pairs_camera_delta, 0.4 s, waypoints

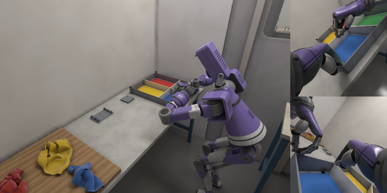R 271 -39 1652, -68 69 23, -69 -51 -51, 0, tips 14 43 124, 17 52 125, 7 45 63, -10 43 55. L 285 64 1561, -2 81 58, 53 50 -69, 10, tips 14 -35 123, 20 -59 124, 3 -61 126, -13 -54 122. Base. Camera 1760, -2 -85 -52

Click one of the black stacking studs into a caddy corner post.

R: position x=-1 y=+0 z=+1 rotation rx=+0.0 ry=+0.0 rz=-0.1 thumb thumb_x=+3 thumb_y=+15 thumb_z=-6 index index_x=+2 index_y=-17 index_z=-8 middle middle_x=+0 middle_y=+0 middle_z=+0 ring ring_x=+0 ring_y=+0 ring_z=+0 | L: position x=-2 y=+4 z=+2 rotation rx=-1.3 ry=+0.2 rz=-0.5 grip=-9 thumb thumb_x=+3 thumb_y=-25 thumb_z=-10 index index_x=-1 index_y=+13 index_z=-4 middle middle_x=+1 middle_y=+11 middle_z=-4 ring ring_x=+0 ring_y=+0 ring_z=+0 | base forward=+0 left=+0 turn_left=+0.0
